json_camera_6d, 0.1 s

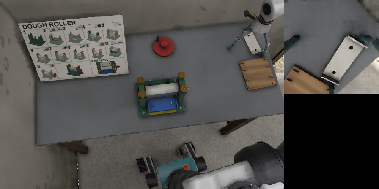R 520 -254 1306, 0 31 95, 95 -28 9, 166, tips 0 -91 199, 77 44 200, -77 44 200. Base. Camera 1179, 0 -31 -95
{"arm": {"position": [0.520, -0.254, 1.306], "rotation": [-0.298, -0.906, 0.300, 0.955, -0.284, 0.089], "gripper": 0.166, "thumb": [0.000, -0.091, 0.199], "index": [0.077, 0.044, 0.200], "middle": [-0.077, 0.044, 0.200]}, "base": [0.000, 0.000, 0.000]}

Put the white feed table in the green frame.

{"arm": {"position": [0.520, -0.254, 1.306], "rotation": [-0.299, -0.906, 0.299, 0.954, -0.284, 0.091], "gripper": 0.157, "thumb": [0.000, -0.090, 0.199], "index": [0.070, 0.041, 0.200], "middle": [-0.070, 0.041, 0.200]}, "base": [0.000, 0.000, 0.000]}
